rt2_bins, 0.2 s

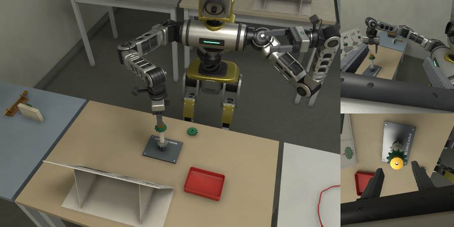R 533 -144 217, 0 0 -100, -95 -31 0, 55. L 300 237 470, 17 -98 -7, -98 -16 -7, 110. Base. Camera 1282 129 1070, -66 -20 -72, -24 97 -5

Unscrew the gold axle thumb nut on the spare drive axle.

0 128 128 128 129 129 129 127 128 128 128 128 128 128 0 128 128 128
